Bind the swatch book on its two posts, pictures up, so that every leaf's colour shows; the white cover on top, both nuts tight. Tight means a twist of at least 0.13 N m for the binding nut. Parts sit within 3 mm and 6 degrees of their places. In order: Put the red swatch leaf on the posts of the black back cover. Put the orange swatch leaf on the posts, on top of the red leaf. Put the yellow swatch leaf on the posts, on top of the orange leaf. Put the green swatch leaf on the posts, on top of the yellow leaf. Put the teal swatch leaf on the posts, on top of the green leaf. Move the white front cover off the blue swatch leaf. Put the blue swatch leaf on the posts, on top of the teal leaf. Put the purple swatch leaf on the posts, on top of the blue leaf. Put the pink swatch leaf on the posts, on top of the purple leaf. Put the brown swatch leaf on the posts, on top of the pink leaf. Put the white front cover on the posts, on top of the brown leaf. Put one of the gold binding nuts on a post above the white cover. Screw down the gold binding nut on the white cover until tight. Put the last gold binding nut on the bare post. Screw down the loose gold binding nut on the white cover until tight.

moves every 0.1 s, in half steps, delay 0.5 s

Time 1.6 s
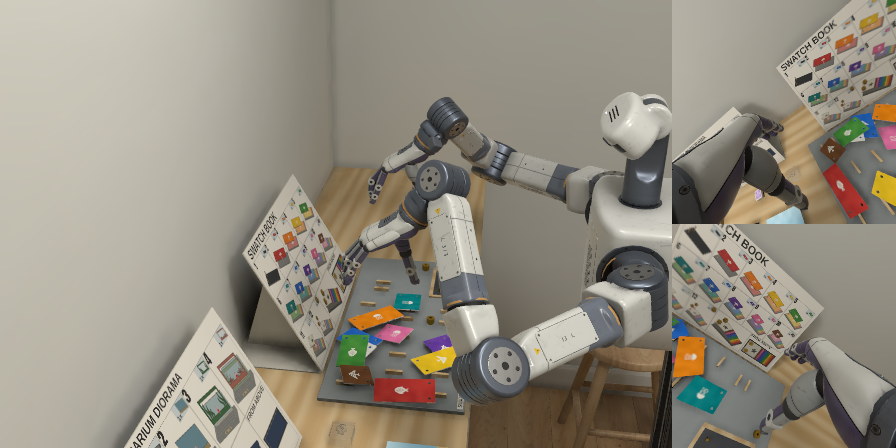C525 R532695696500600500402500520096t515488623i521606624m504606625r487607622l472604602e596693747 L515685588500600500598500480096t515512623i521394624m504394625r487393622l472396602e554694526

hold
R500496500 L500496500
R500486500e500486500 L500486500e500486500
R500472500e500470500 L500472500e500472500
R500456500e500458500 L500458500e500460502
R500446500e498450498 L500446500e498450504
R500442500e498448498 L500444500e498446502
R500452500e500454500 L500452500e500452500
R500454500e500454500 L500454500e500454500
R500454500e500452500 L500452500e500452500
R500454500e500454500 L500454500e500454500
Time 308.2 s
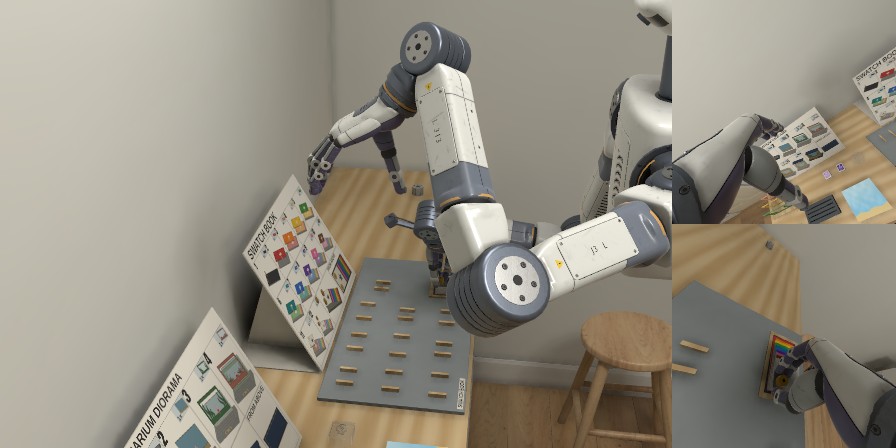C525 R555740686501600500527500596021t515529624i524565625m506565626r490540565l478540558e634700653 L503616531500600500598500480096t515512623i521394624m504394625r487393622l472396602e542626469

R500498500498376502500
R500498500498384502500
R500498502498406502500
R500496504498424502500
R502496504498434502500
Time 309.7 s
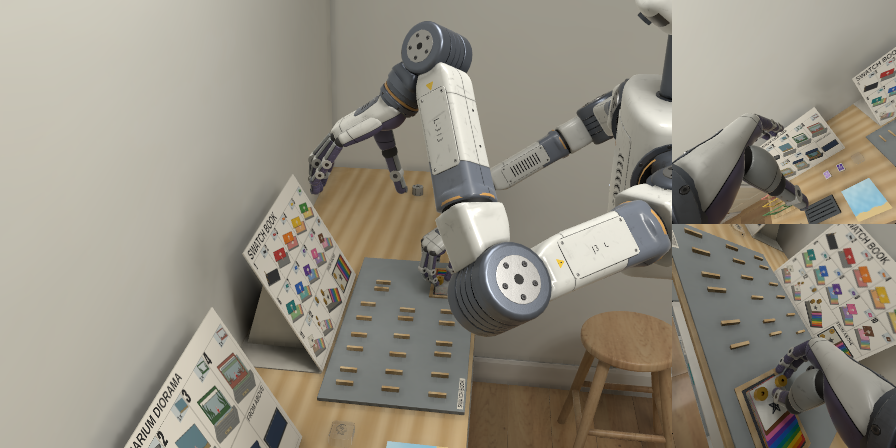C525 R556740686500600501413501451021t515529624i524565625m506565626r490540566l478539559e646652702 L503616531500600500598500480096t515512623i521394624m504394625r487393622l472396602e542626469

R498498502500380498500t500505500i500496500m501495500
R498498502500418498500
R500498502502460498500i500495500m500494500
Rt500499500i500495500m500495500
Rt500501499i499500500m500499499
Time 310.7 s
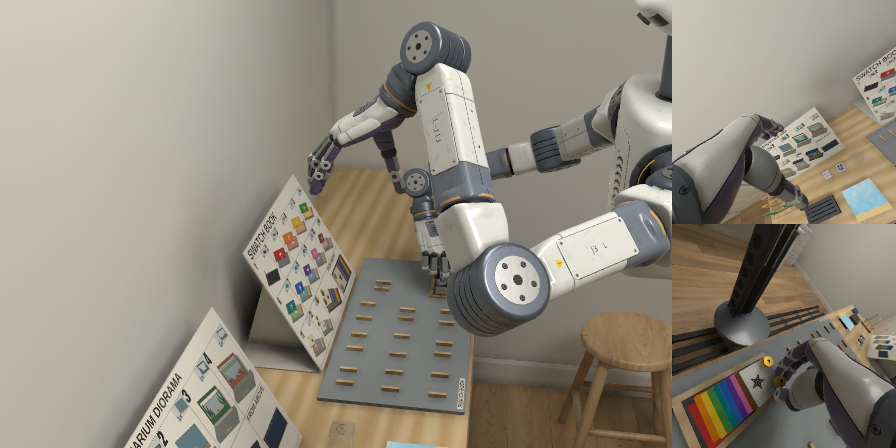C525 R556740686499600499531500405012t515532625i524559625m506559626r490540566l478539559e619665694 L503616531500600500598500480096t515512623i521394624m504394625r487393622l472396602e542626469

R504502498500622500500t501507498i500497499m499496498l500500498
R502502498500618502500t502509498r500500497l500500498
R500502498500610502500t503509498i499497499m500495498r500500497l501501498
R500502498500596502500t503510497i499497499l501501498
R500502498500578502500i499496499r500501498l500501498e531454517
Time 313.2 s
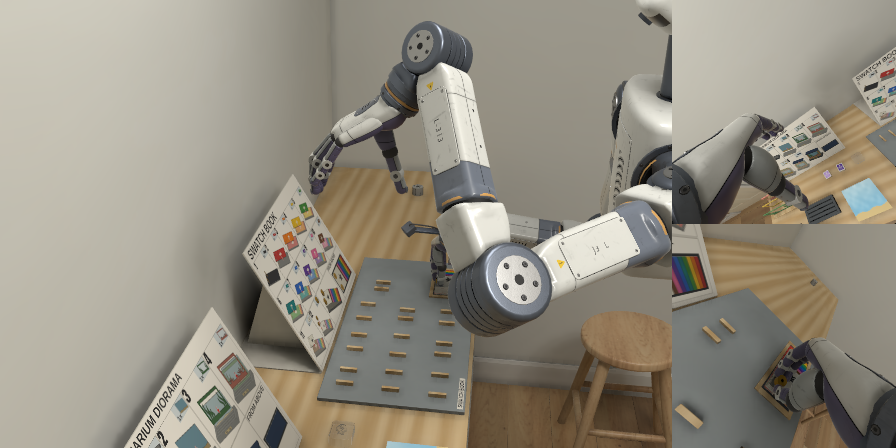C525 R555740685499600500521501598009t514534624i523558625m507558625r490542556l478542551e630702645 L503616531500600500598500480096t515512623i521394624m504394625r487393622l472396602e542626469

Rt503509498r500501499
Rt502505499i499498499m500498499
Rt500501500i500499500m500499500r499500500
Rt499498500i500501500m500501500r500499500
Rt500496500i500503500m500503500
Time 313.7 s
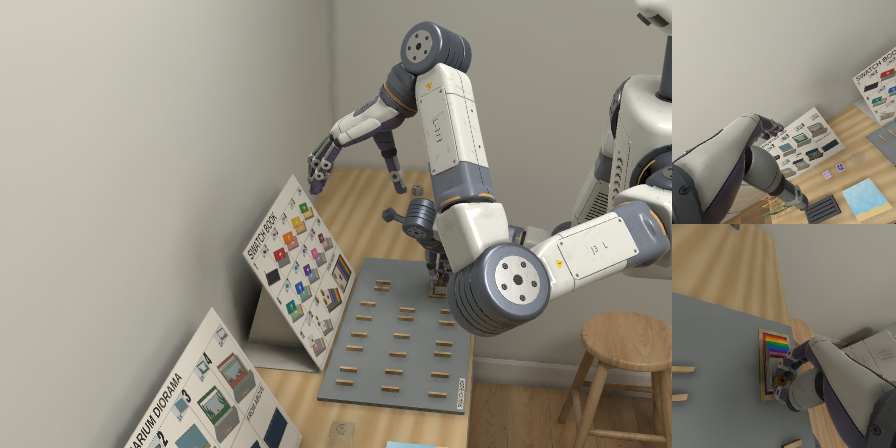C525 R555740686500600500566500575009t515534624i523559625m507559625r490542556l478542551e617701640 L503616531500600500598500480096t515512623i521394624m504394625r487393622l472396602e542626469

Ri500503500m500503500
Rt500498500
Rm500501500
Rt500499500i500501500m500502500r500499502l501498502
R500500500500486500500i500502500r500499506l501497503e515500513
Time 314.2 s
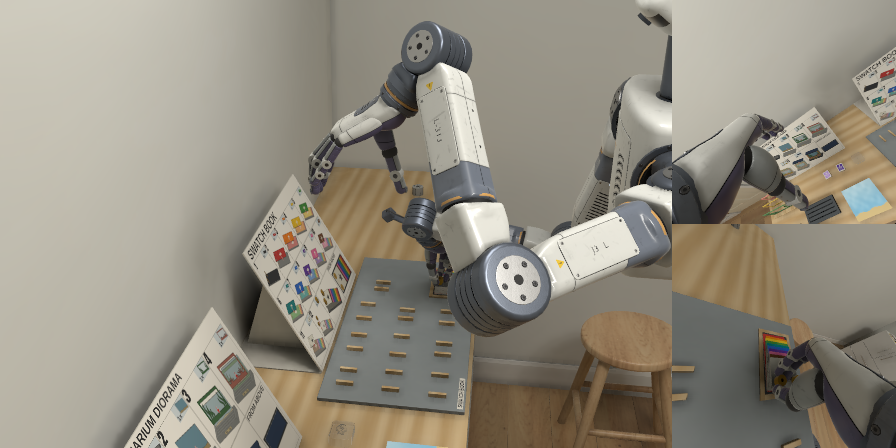C525 R555740686500600500566500575012t514533624i524560625m507560625r490542556l478542551e617701640 L503616531500600500598500480096t515512623i521394624m504394625r487393622l472396602e542626469

R502500502500446500500t500498500m500502500r500499505l500498505
R502500502500404500500
R502498498500382500500r500501504l500500503e622494566
R502498496500376500500
R502500496500376500500l501500502
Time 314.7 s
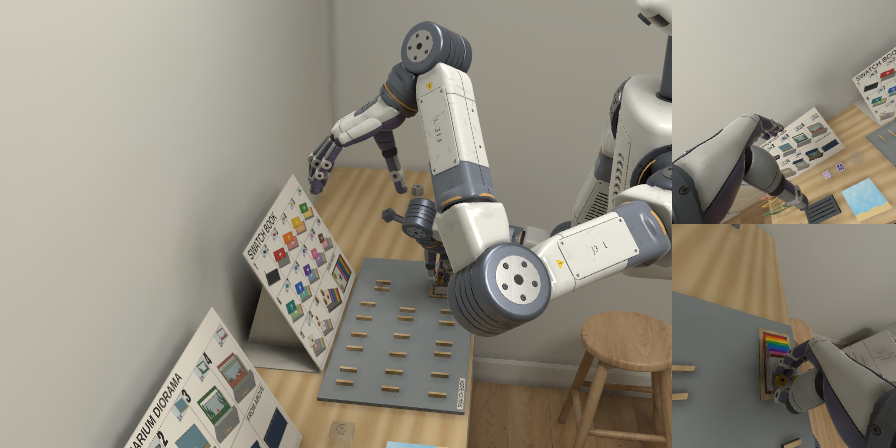C525 R555740685500600500564500577019t515530624i524563625m507564625r490541558l479540553e618701641 L503616531500600500598500480096t515512623i521394624m504394625r487393622l472396602e542626469

R502500498500376502500r500500502e613440603
R500500498498376502500l500500502
R500498498498378502500r500499501
R502498498498378502500l500500501e542372634
R502498500498382502500
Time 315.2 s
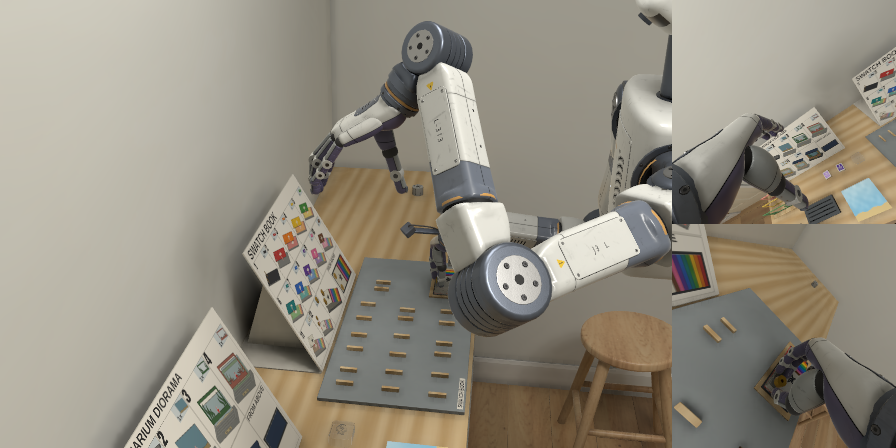C525 R555740685501600500477500597021t515529624i524565625m507565625r490541564l479539558e644698657 L503616531500600500598500480096t515512623i521394624m504394625r487393622l472396602e542626469

R502498502498400502500
R500498504498420502500
R500498504498430502500t500499501
R501498506498436502500
R501498508500440500500
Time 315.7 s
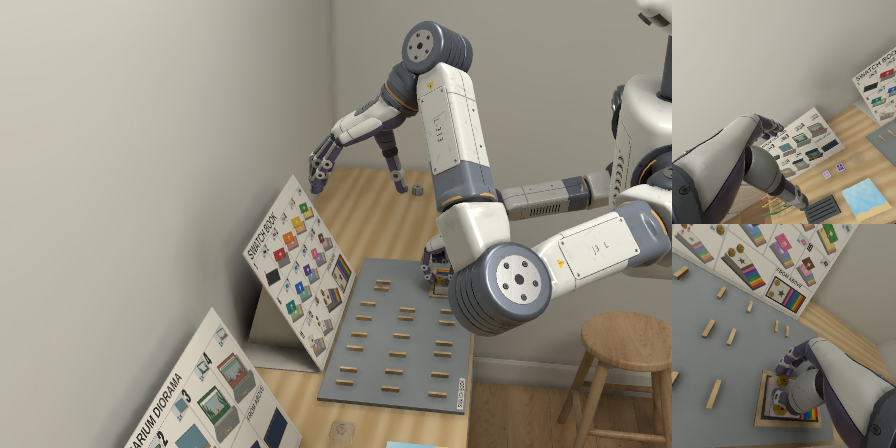C525 R556741684501600501405501530021t515529624i524565625m507565625r490540566l479539559e659672688 L503616531500600500598500480096t515512623i521394624m504394625r487393622l472396602e542626469

R499498508500442500500
R498498504498442500500
R498500500498434502500
R498500500498416502500
R498498500500398502500
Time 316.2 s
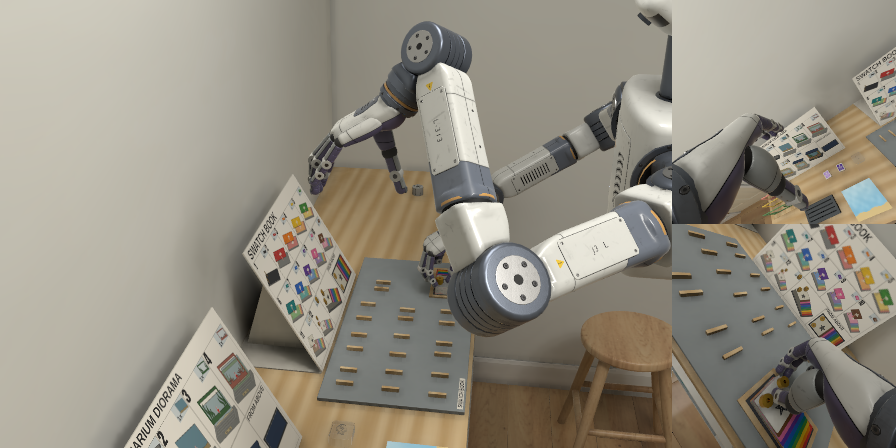C525 R557741685501600501405501470021t515529625i524565625m507565625r490540566l479539559e649652702 L503616531500600500598500480096t515512623i521394624m504394625r487393622l472396602e542626469

R498498502500386500500
R498500502500380500500
R498500502500376498500
R498498502500386498500t500506500i500496500m500495500
R498498504502428498500
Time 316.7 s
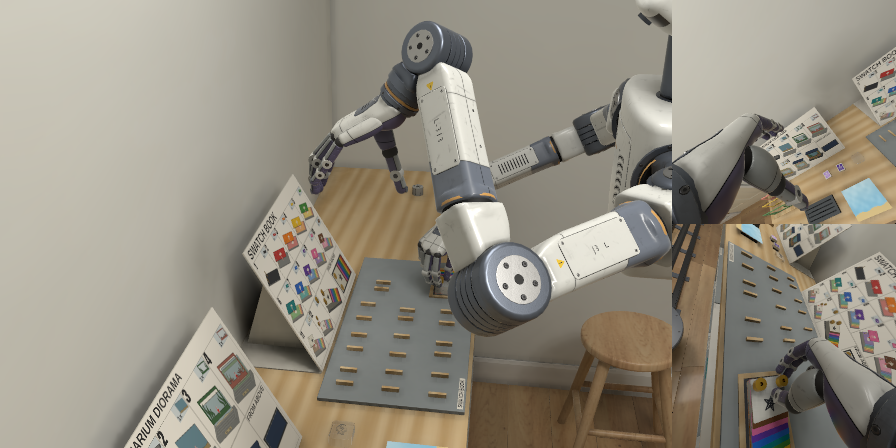C525 R556740686500600500441500419021t515529625i524565625m507565625r490540566l479539559e641659699 L503616531500600500598500480096t515512623i521394624m504394625r487393622l472396602e542626469

R500500504502470498500t500506500i500496500m500495500
Rt500501499i500496500m500495500
Ri500496500m499500500
Rt500505499i500499500m500498499
Rt501510498i499499499m500497498r500500498l500500498
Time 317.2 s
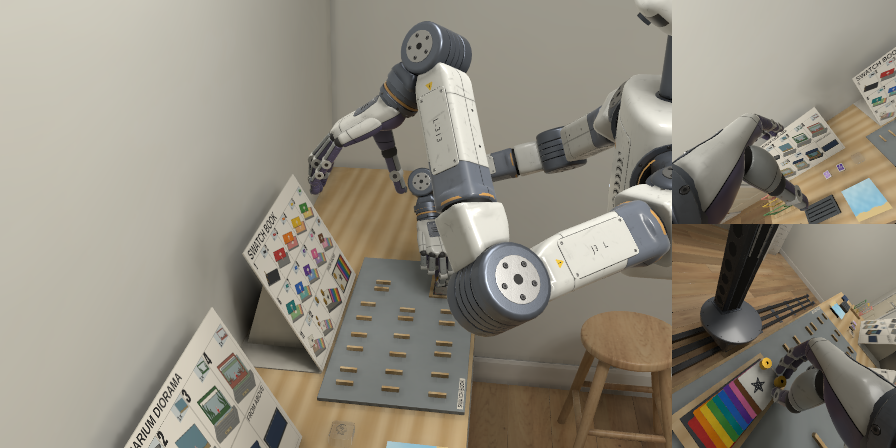C525 R556740686499600499527499404015t515532625i524562625m507562625r490540566l479539559e619665693 L503616531500600500598500480096t515512623i521394624m504394625r487393622l472396602e542626469

Rt501514496i499497498m500494497r500500497l501500497
R500500500500510500500t500509498i499498499m500496498
R502502498500550500500t500507498r500500497l501501497e541490516
R504502498500592500500r500500497
R504502498500616500500t501508497i500497499l500500498
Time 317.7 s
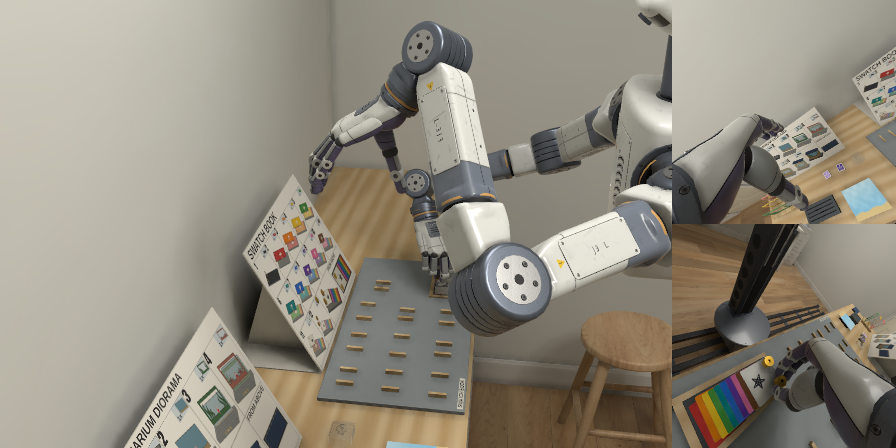C525 R556740686500600500530500405011t515534624i524560625m506560625r490540565l479539559e618666693 L503616531500600500598500480096t515512623i521394624m504394625r487393622l472396602e542626469

R502502498500620500500t502509497m499495498r500500497l500500498
R500502498500618502500t503510497i499497499m499494498l500500498
R500502498500614502500t503510497i499496499r500501497l500501498
R500500498500596502500l500501498
R500500498500578502500
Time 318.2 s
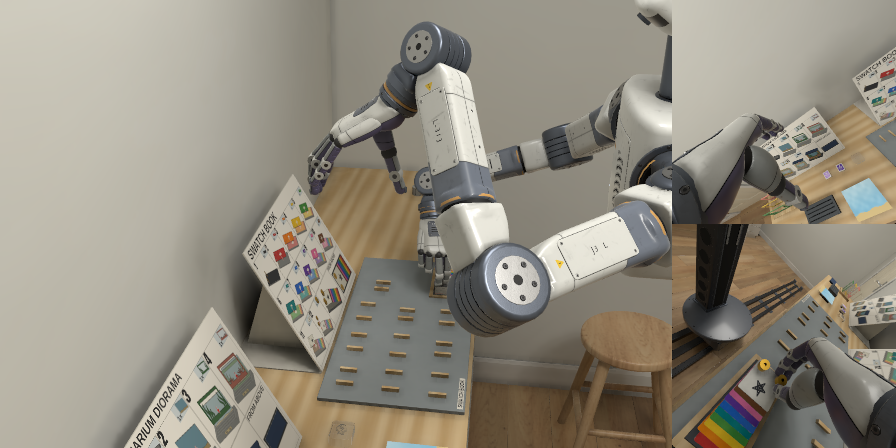C525 R556740686500600501480501402010t514535624i523559625m507560625r490540561l479540555e631663697 L503616531500600500598500480096t515512623i521394624m504394625r487393622l472396602e542626469

R498502496500564502500r499501499l500501499
R498502496500560502500t501507498i499497499m500496498r499501499l500501499e524500496
R497500494498562502500t501508498e540540476
R497500494498566502500t502509497i499497499m500496498r500501499e553580449
R498500498500570500500t503511497i499497499m500495498
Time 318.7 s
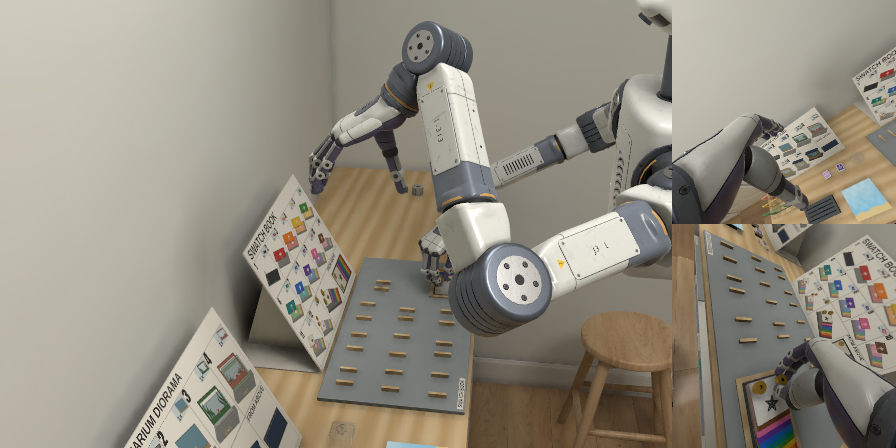C525 R556740686501600501412501452009t515536624i524559625m506560625r490541557l478541552e647653701 L503616531500600500598500480096t515512623i521394624m504394625r487393622l472396602e542626469

R500502502502578500500r500501499
R498502502502598500500
R498500502502614500500
R498500502500624498500
R496502502500626498500
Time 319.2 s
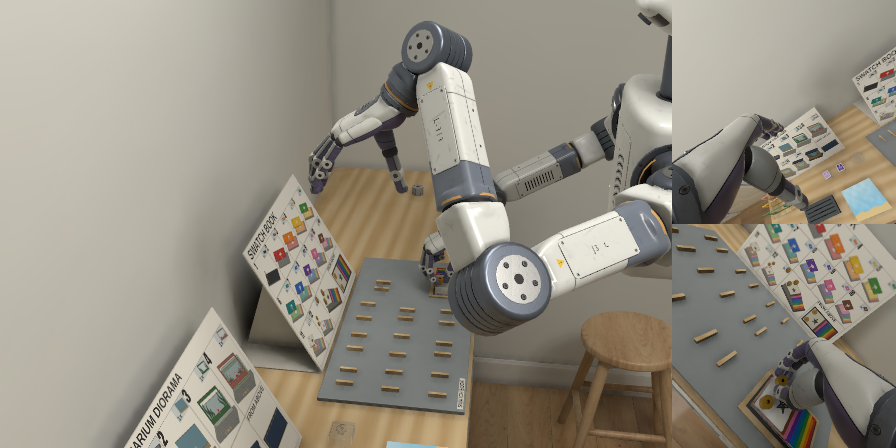C525 R556740685500600500400500504009t514535624i523559625m506559625r490542556l478542551e657663695 L503616531500600500598500480096t515512623i521394624m504394625r487393622l472396602e542626469

R496502502500626498500
R498502500502626498500e386564389
R498502502502626498500
R498502502500624498500e372518434
R498502502498624498500
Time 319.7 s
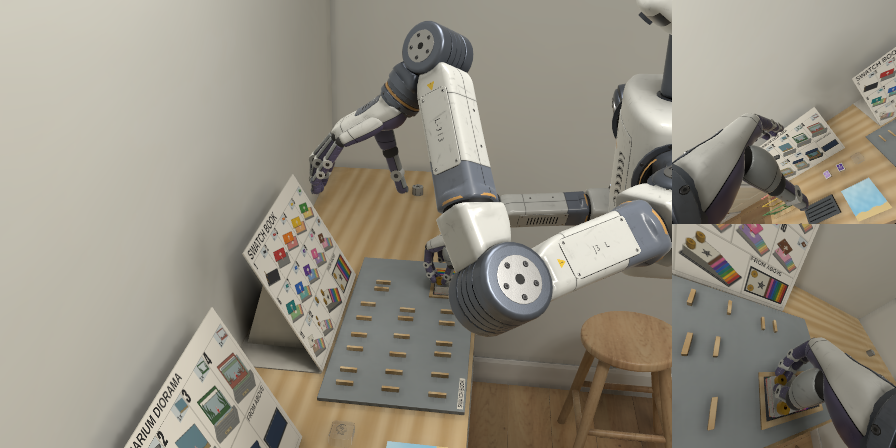C525 R555740685500600499443500582009t515535624i523560625m506559625r490543556l478542551e654693664 L503616531500600500598500480096t515512623i521394624m504394625r487393622l472396602e542626469

R498502500498608496500
R498502500500564496500t502512496m500497499
hold
R502502500498504498500
hold
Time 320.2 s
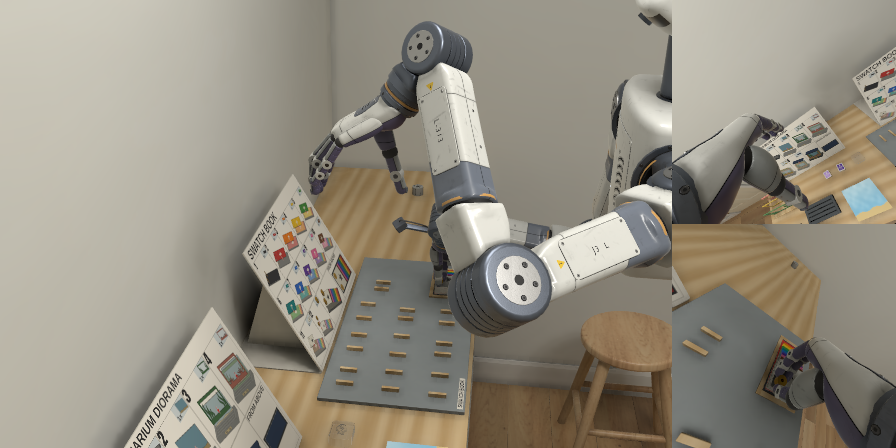C525 R555740686499600500542501591009t515534624i523559625m506558624r490543556l478542551e626702643 L503616531500600500598500480096t515512623i521394624m504394625r487393622l472396602e542626469

hold
R500502500t501506498i500498499m500498499
Rt499500500i500501500m500501500
Rt500498500i500502500m500502500
Rt500496500i500504500m500504500
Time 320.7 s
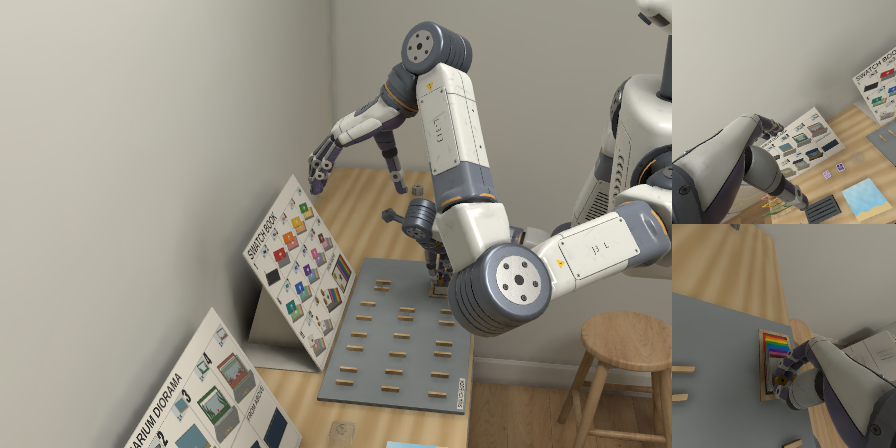C525 R555740686500600500566500575009t514535624i523559625m506559625r490543556l478542551e617701639 L503616531500600500598500480096t515512623i521394624m504394625r487393622l472396602e542626469

Ri500504500m500504500
R500502498500500500500i500502500
Rt501498500i500501500r500499502l500499501
Rt501498500m500501500r500498506l501498505
R500498500500474500500i500501500r500499505l500499504e527504517
R498498500500430500500m501501500r500499503l500499503
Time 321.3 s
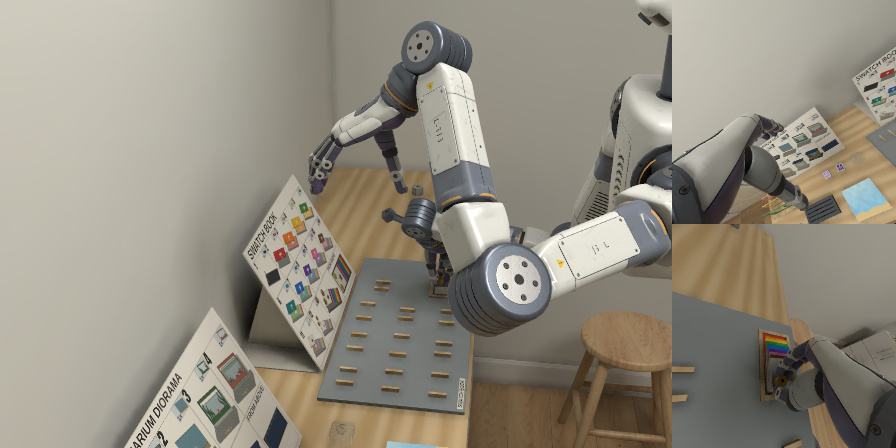C525 R555741686500600500566500575015t514532624i523562625m506562625r490543556l478542551e616701639 L503616531500600500598500480096t515512623i521394624m504394625r487393622l472396602e542626469

R500498500500394500500r500500502l500500502
R502498498500380500500r500500502e626492568
R504498498500376500500r500500502l501500502
R502500498498376500500r500500502
R500500498498376500500r500500502l500500502e610436609
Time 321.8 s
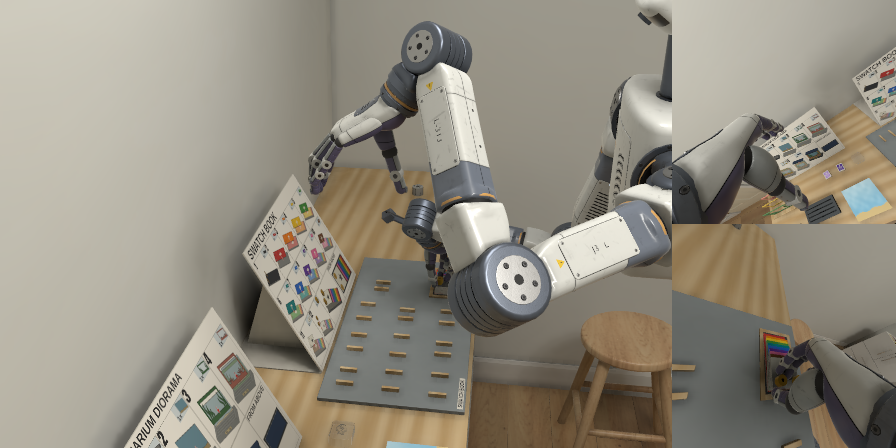C525 R555741686500600500558500582020t515529624i523564625m506564625r490541561l478540555e622702642 L503616531500600500598500480096t515512623i521394624m504394625r487393622l472396602e542626469

R500498498498376502500r500500502l500500502
R502498500498376502500
R502498500498378502500r500499501e537370638
R502498500498386502500r500499501
R500498502498408502500
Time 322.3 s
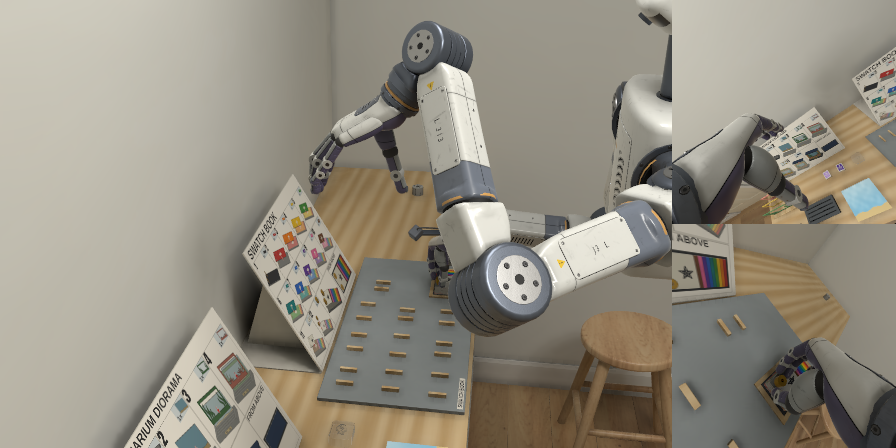C525 R555740685501600500461500592021t515529624i523564625m507565625r490541564l479540557e651695662 L503616531500600500598500480096t515512623i521394624m504394625r487393622l472396602e542626469

R500498504498422502500l501499501
R501498506498430502500i500501501
R503498508498436502500
R501498508500438502500
R499498506500440502500
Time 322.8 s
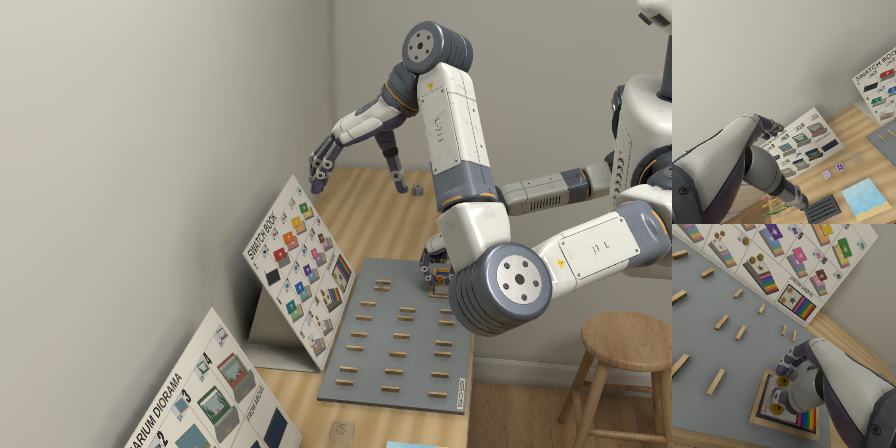C525 R556741684501600501401501517020t516529624i523564625m507565625r490540566l478540559e657666693 L503616531500600500598500480096t515512623i521394624m504394625r487393622l472396602e542626469

R498498504498436500500
R498498502498418500500
R498498502498402500500
R498498502500388502500
R496500502500380500500
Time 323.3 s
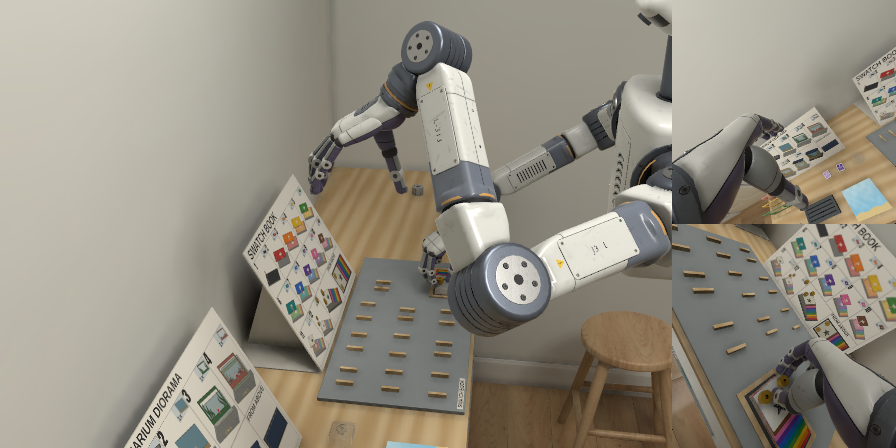C525 R556741685500600501408501461021t515529624i523565626m507565625r490540566l479539560e648653701 L503616531500600500598500480096t515512623i521394624m504394625r487393622l472396602e542626469

R498500502500376500500
R498500502500378498500t500503500i500496499m500497500
R498498502500414498500t500504500i500494499m500496500
R498498502502458498500t500504500i500495500m500496500
R502500502502490498500t500504500i500496500m500496500
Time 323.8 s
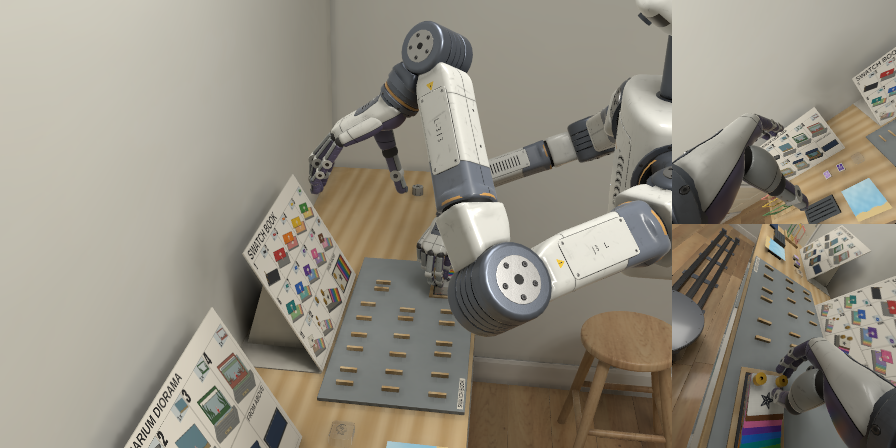C525 R556740686499600500461500408021t515529624i523565626m507565625r490540566l479539560e634663697 L503616531500600500598500480096t515512623i521394624m504394625r487393622l472396602e542626469

Rt500504500i500496500m500496500
Rt500501500i500499500m499500500
Rt501505498i500499499m500499499r500500499l500501499
Rt501509497i499497499m500496498r500500497l500500497
R500500500500504500500t501511497m500495498l501500497
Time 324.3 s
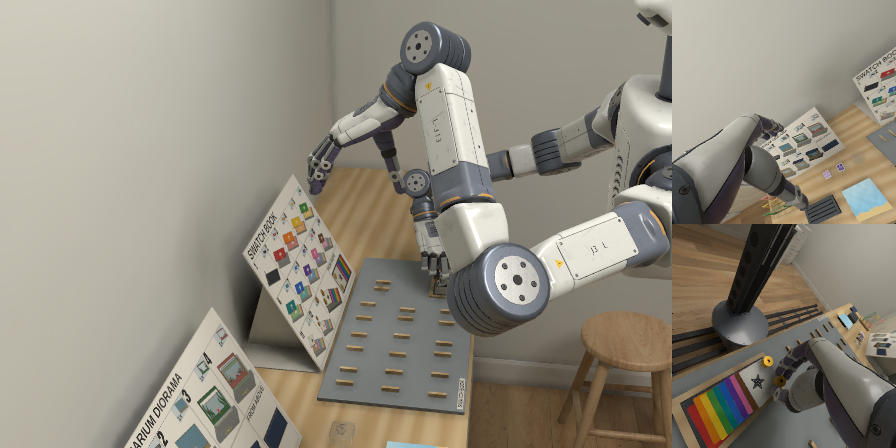C525 R556740686499600499530500405014t515532624i523560625m507561625r490540566l479539560e619666693 L503616531500600500598500480096t515512623i521394624m504394625r487393622l472396602e542626469

R500500500500538500500t501510497i499495499r500500497l501500497
R502502498500580500500m499494498r500500497l501501497
R504502498500610500500t501510497r500500497e600482525
R504502498500622500500m500494498r500500497l500500498
R502502500500620500500r500500497l500500498
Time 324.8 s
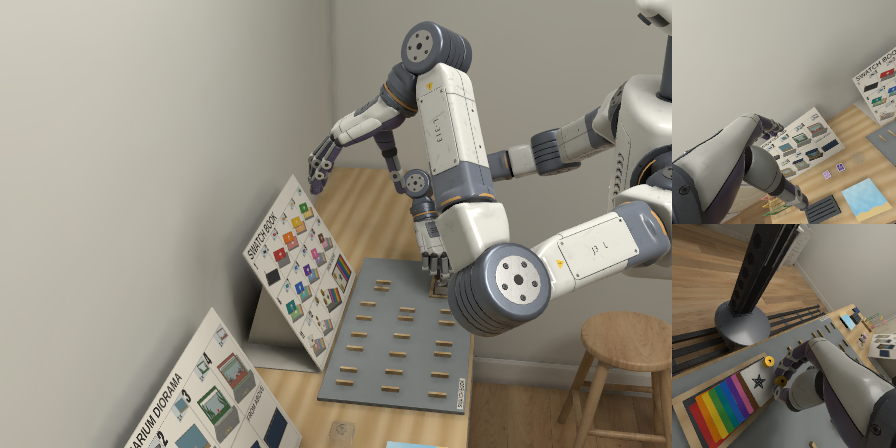C525 R556740686500600500530500405011t515534624i523559625m506560625r490540564l479539558e619666693 L503616531500600500598500480096t515512623i521394624m504394625r487393622l472396602e542626469

R502502500500616500500
R502502500500602502500r500501498l500501498
R502502500500584502500
R502502498500570502500
R500502496500562500500t503509497i499495498r499501499l500501499e528496497
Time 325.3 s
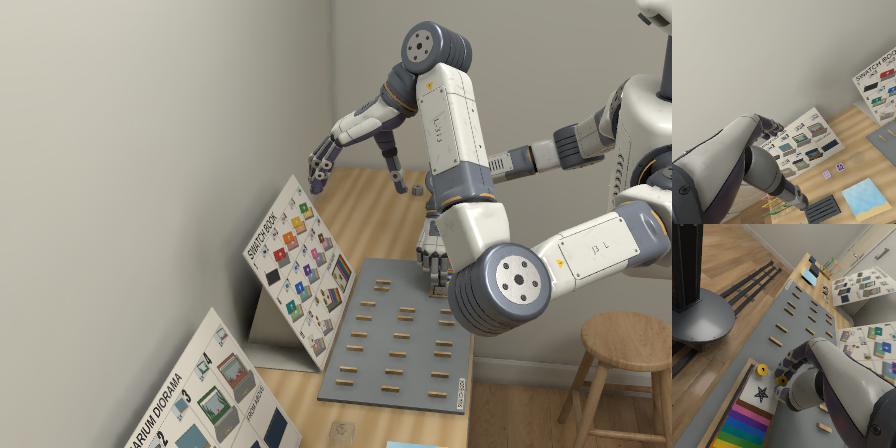C525 R556740686500600501457501410009t514535624i523558625m506560625r490540560l479540554e639662698 L503616531500600500598500480096t515512623i521394624m504394625r487393622l472396602e542626469

R500502496500562500500e536526481
R500502496500566500500
R500500496502570500500t504510498i499496499r500501499
R498500498502574500500
R498502500502592500500
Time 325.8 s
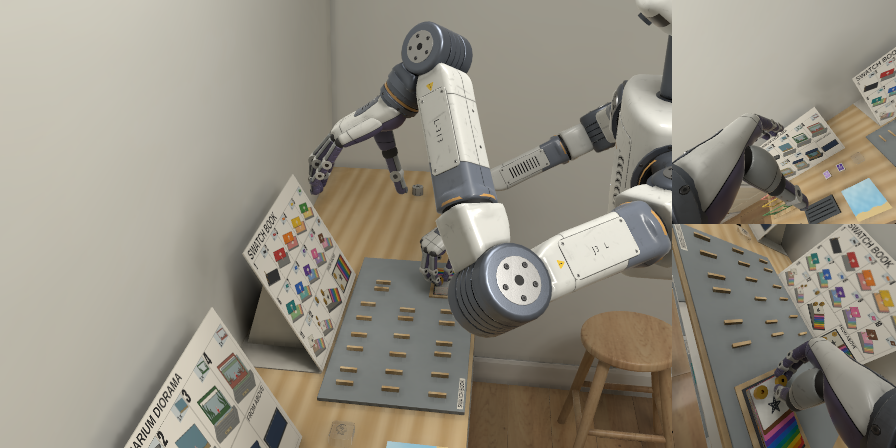C525 R556740685500600500406501465009t514535624i523558625m506560625r490540558l479541552e650654701 L503616531500600500598500480096t515512623i521394624m504394625r487393622l472396602e542626469

R498502500502610500500
R498502500502622500500t504510497r500501499
R498502502502626500500
R498502502502626498500
R498502502500626498500e392570383
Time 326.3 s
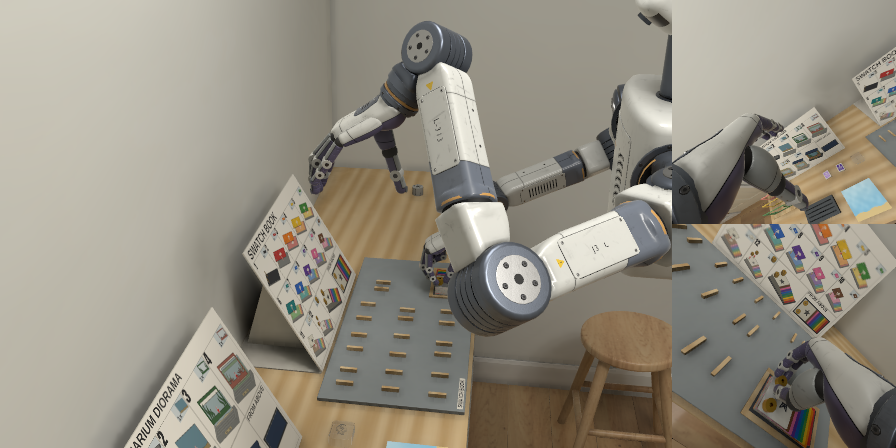C525 R556740685501600500402501522009t514534624i523557625m506560625r490542556l478541551e659672687 L503616531500600500598500480096t515512623i521394624m504394625r487393622l472396602e542626469

R498502500500624498500
R498502502502624498500
R498502502500626498500e366510429
R498502500500614496500
R498502500500572496500t501511496m500497498
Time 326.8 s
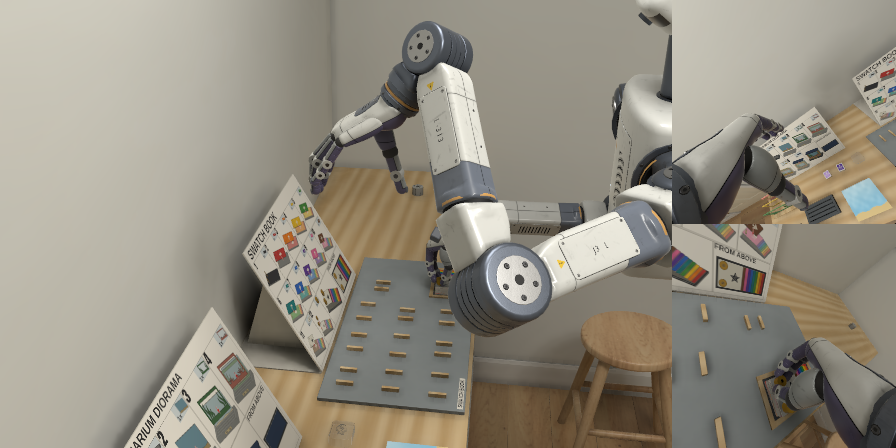C525 R555740685500600499467500595009t516534624i523558625m506559625r490543556l478541551e645699655 L503616531500600500598500480096t515512623i521394624m504394625r487393622l472396602e542626469

hold
R500502500500506498500
hold
Rt502510497
R500502500500500500500t501505499i500498499m500498499
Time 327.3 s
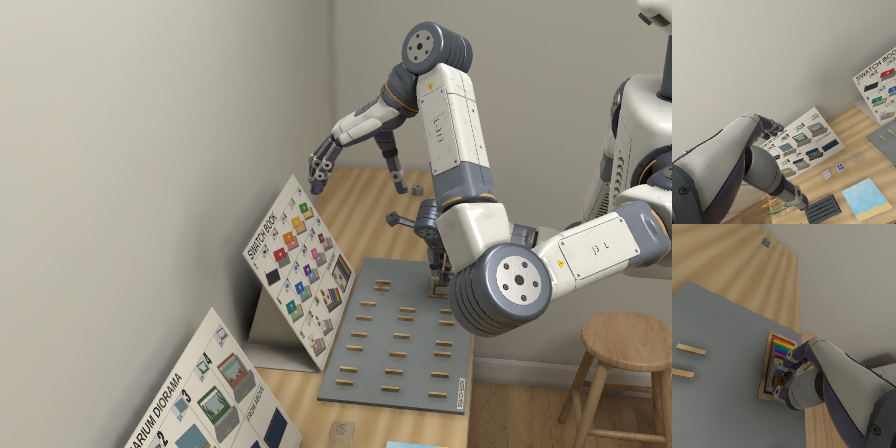C525 R555740686500600500561501579009t516534624i523558625m506559625r490543556l478541551e618701640 L503616531500600500598500480096t515512623i521394624m504394625r487393622l472396602e542626469

Rt500499500i500501500m500501500
Rt500497500i500502500m500502500
Rt500496500i500505500m500504500
Rm500504500
Ri500504500m500502500r500500501
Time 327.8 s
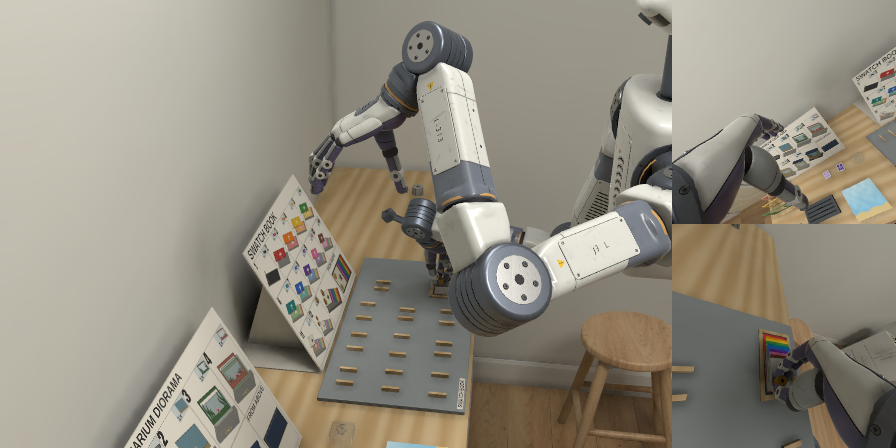C525 R555741686501600500566500575009t515534624i523558625m506559624r490543556l478541551e617701639 L503616531500600500598500480096t515512623i521394624m504394625r487393622l472396602e542626469

Ri500503500m500501500r500497503l500499504
Rt500499500r500498506l500499503
R500498500500472500500m500501501r500499504l501498506
R500498500500426500500r500500503l501499504
R502498500500392500500r500500502l500500503e615504555
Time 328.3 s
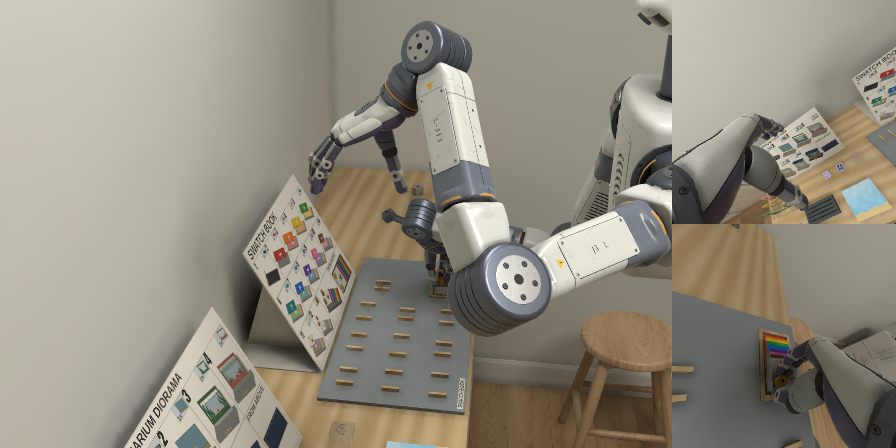C525 R555741686500600500566500575018t515530624i524563625m506564624r490543556l478541551e617701639 L503616531500600500598500480096t515512623i521394624m504394625r487393622l472396602e542626469

R502498498500380500500r500500502l500500502
R502500498500376500500r500500502
R502500498498374502500r500500502e623456598
R502500498498376502500r500500502l500500501
R500498498498378502500r500500502e589412623
